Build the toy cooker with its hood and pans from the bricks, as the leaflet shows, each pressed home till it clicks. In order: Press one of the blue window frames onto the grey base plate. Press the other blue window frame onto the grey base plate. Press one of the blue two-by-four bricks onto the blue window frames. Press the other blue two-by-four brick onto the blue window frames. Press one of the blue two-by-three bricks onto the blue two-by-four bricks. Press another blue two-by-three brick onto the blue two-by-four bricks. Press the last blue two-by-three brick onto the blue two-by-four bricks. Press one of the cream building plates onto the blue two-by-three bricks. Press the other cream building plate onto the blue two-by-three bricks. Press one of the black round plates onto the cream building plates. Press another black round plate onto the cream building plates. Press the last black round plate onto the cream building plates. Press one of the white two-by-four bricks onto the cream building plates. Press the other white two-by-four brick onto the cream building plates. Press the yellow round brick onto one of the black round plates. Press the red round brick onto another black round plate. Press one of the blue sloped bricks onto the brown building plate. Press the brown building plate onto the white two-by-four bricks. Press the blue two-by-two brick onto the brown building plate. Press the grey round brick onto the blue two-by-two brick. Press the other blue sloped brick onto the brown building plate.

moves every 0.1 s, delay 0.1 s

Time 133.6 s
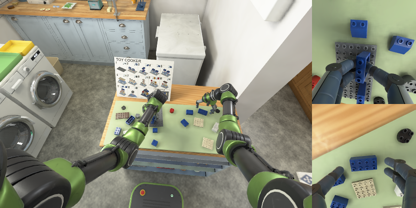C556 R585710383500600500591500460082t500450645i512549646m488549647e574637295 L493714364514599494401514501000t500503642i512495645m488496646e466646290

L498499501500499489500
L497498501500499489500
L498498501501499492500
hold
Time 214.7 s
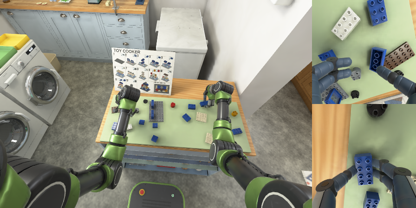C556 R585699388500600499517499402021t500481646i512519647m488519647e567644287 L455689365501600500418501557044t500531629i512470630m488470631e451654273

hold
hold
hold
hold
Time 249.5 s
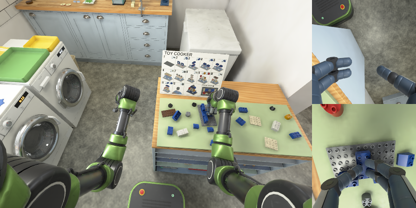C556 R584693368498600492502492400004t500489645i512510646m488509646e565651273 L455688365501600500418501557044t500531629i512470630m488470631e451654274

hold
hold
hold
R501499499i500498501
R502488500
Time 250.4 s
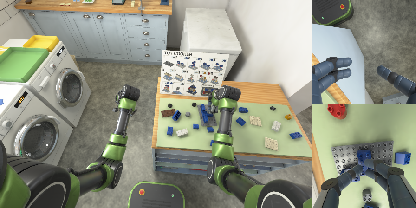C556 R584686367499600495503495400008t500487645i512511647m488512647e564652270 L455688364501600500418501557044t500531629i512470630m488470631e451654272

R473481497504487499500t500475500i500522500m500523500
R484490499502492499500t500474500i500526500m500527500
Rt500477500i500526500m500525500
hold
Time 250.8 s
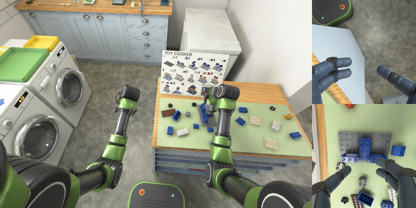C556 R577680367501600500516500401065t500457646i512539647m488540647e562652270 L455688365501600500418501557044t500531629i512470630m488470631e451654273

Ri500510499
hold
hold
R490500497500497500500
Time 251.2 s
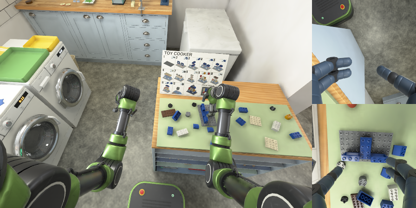C556 R576680367501600500516500401089t500447646i512552647m488553647e562652269 L455688365501600500418501557044t500531629i512470630m488470631e451654273

R479500496500493500500
R463500493500487500500
R450500490500482500500
R444501488500479501500
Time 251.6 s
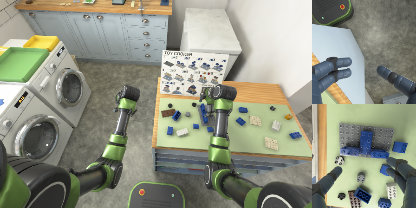C556 R571680366501600500523500403089t500447646i512553647m488553647e561653268 L455688365501600500418501557044t500531629i512470630m488470631e451654273

R443502488500477501500
R446504489500476501500
R450506489500476500500
R457507490500476500500
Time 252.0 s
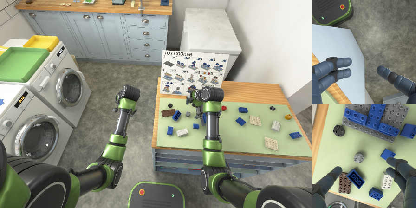C556 R550681362501600500550500414089t500447646i512553647m488553647e556654265 L455688365501600500418501557044t500531629i512470630m488470631e451654273

R465508492500476501500
R477511494500475501500
R487515496499476501500
R494518498500479500500
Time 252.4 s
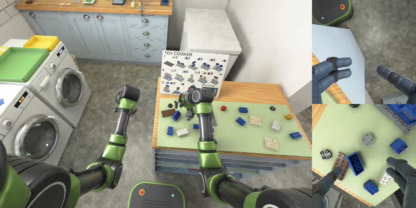C556 R540684360501600500570499429089t500447646i512553647m488553647e555654265 L455688365501600500418501557044t500531629i512470630m488470631e451654273

R498520499500484500500
R499515499
R500508499500496501500
hold
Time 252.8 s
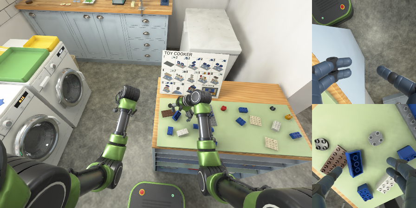C556 R538690360501600500583499445089t500447646i512553647m488553647e555654265 L455688365501600500418501557044t500531629i512470630m488470631e451654273

hold
hold
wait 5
R504505496
R507509493
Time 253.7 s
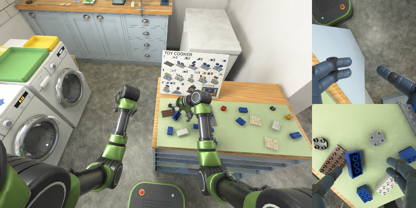C556 R538691360500600500584500445089t500447646i512553647m488553647e555654266 L455688365501600500418501557044t500531629i512470630m488470631e451654273

R509509492
R508505494
R507501495
R506500495
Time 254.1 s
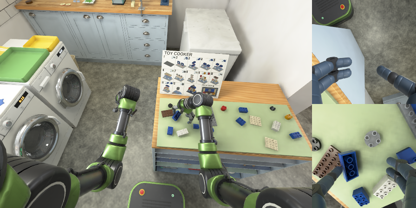C556 R541693358500600500584500445089t500447646i512553647m488553647e556654263 L455688365501600500418501557044t500531629i512470630m488470631e451654273

R506499494
R507499494
R507499495
R506500496
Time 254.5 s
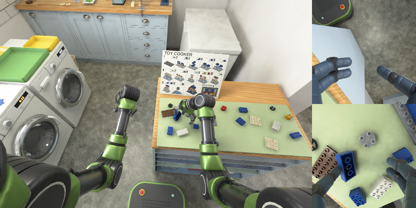C556 R543693356500600500584500445090t500445645i512553647m488553647e556655262 L455688365501600500418501557044t500531629i512470630m488470631e451654273

hold
Rt500501500
hold
hold
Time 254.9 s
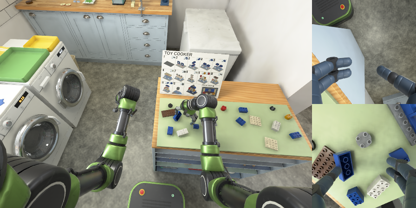C556 R544692356499600501584501445091t500445645i512553647m488553647e557655262 L455688365501600500418501557044t500531629i512470630m488470631e451654273

hold
hold
hold
hold
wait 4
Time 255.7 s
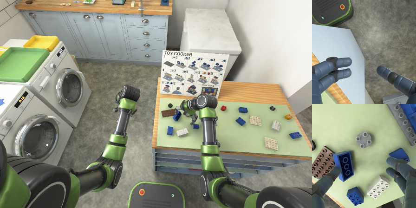C556 R544692356499600501584501445091t500445645i512553647m488553647e557655261 L455688365501600500418501557044t500531629i512470630m488470631e451654273

hold
hold
hold
hold
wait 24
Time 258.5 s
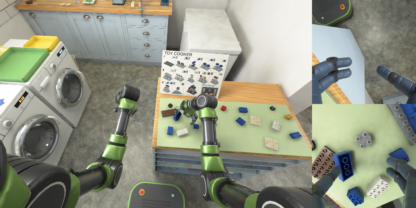C556 R544692356499600501584501445091t500444645i512553647m488553647e557655261 L455688365501600500418501557044t500531629i512470630m488470631e451654273

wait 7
R502503497
R504503495
R506503494
R506502494
R506502494
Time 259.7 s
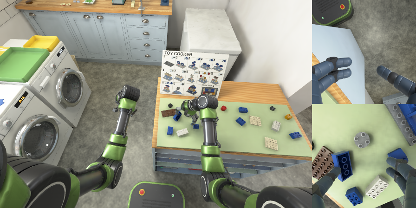C556 R545692355499600501584501445092t500444645i512553647m488553647e557655260 L455688365501600500418501557044t500531629i512470630m488470631e451654273

R506502495
R505502496
hold
hold
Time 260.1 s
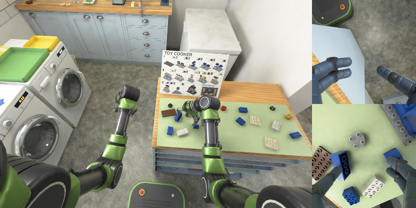C556 R547692354499600501584501445090t500446645i512553647m488553647e557655260 L455688365501600500418501557044t500531629i512470630m488470631e451654273

hold
hold
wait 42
R501502498
R503502497
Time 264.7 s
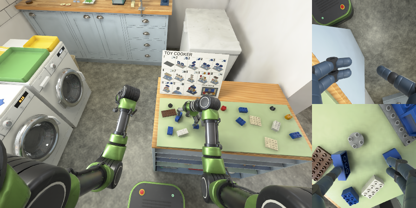C556 R547692354499600500584501445091t500445645i512553647m488553647e557655259 L455688365501600500418501557044t500531629i512470630m488470631e451654273

R505503495
R506503495
R507502494
R508501493
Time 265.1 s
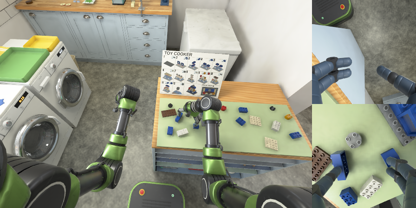C556 R549693353499600501584501445091t500445645i512553647m488553647e557656258 L455688365501600500418501557044t500531629i512470630m488470631e451654273

R508501493
R508501494
R508502494
R508502495
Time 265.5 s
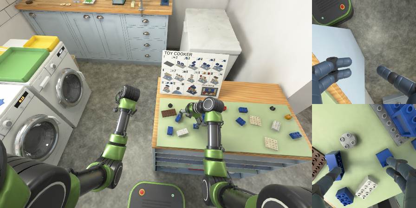C556 R551693351499600500584501445091t500445645i512553647m488553647e558656257 L455688365501600500418501557044t500531629i512470630m488470631e451654273

R508502494
R508502494
hold
hold
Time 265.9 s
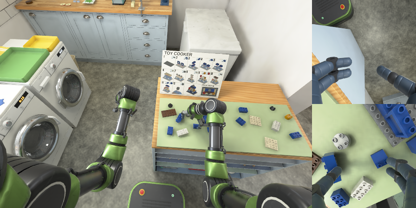C556 R554693349500600500584500445090t500446645i512553647m488553647e558656256 L455688365501600500418501557044t500531629i512470630m488470631e451654273

hold
hold
R496495502500497499500
R492491505500494500500
